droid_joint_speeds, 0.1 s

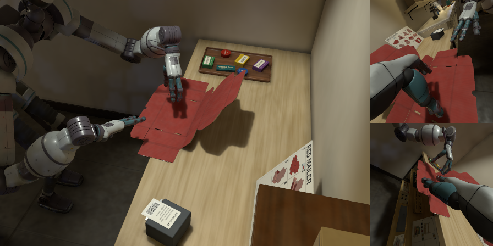R joints 44 39 9 124 78 -86 -42, 614 -290 860, 27 13 -95, 37 90 23, 59, tips 88 108 107, 47 180 116, 8 194 120. L joints 78 28 -28 108 66 -88 -7, 726 54 904, -3 -13 -99, -54 84 -9, 115, tips 22 11 153, 30 -121 156, 6 -127 155. Torso joints 332. Base. Camera 1090 -1298 1979, -16 72 -67, 97 23 2

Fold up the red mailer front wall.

[-0.51, -0.11, 0.23, 0.59, -0.16, 0.09, 0.22, 0.51, 0.000, 0.000, 0.000, 0.000, 0.000, 0.000, 0.000, 0.000, 0.000, 0.34, -0.14, -0.23, -0.67, 0.19, -0.12, -0.96, 0.03, 0.000, 0.000, 0.000, 0.000, 0.000, 0.000, 0.000, 0.000, 0.000, -0.001, 0.000, 0.000, 0.00]
